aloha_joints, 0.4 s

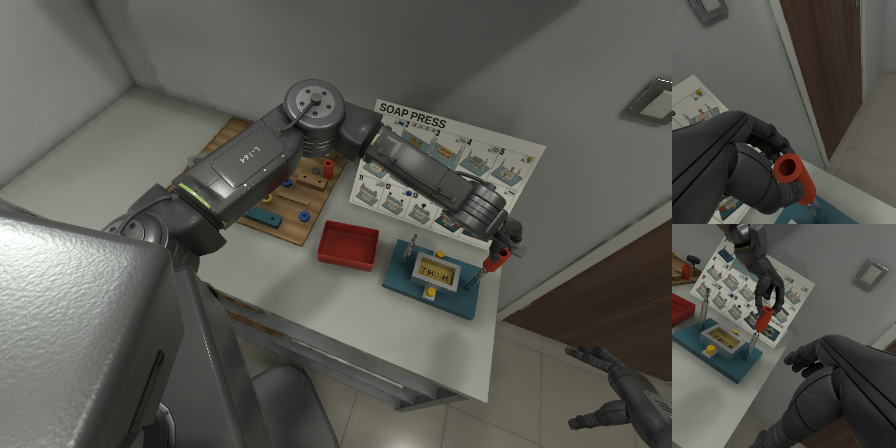R joints 62 54 -48 98 95 -68 -4, 542 -189 250, -10 26 -96, 72 68 12, 81, tips 13 -10 103, 18 89 104, 3 90 105, -11 90 102, -24 88 86. L joints 99 26 -108 87 61 -51 93, 642 36 206, 7 -32 -94, -99 -17 -2, 22, tips 12 -23 104, 20 -58 105, 5 -58 105, -9 -36 47, -18 -35 43. Torso joints 791. Base. Camera 187 -57 753, 29 47 -83, 88 -47 4
[1.736, 0.449, -1.884, 1.522, 1.068, -0.891, 1.620, 0.28, 0.012, -0.023, 0.104, 0.020, -0.058, 0.105, 0.005, -0.058, 0.105, -0.009, -0.036, 0.047, -0.018, -0.035, 0.043, 1.079, 0.948, -0.841, 1.714, 1.653, -1.181, -0.077, 1.00, 0.013, -0.010, 0.103, 0.018, 0.089, 0.104, 0.003, 0.090, 0.105, -0.011, 0.090, 0.102, -0.024, 0.088, 0.086, 0.791, 0.000, 0.000, 0.000]

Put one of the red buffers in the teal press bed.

[1.664, 0.439, -1.904, 1.507, 0.979, -0.855, 1.673, 0.10, 0.014, -0.043, 0.097, 0.019, -0.048, 0.102, 0.005, -0.048, 0.101, -0.009, -0.036, 0.046, -0.018, -0.035, 0.043, 1.078, 0.948, -0.841, 1.714, 1.653, -1.180, -0.077, 1.00, 0.013, -0.010, 0.103, 0.018, 0.089, 0.104, 0.003, 0.089, 0.105, -0.011, 0.090, 0.102, -0.024, 0.088, 0.086, 0.791, 0.000, 0.000, 0.000]
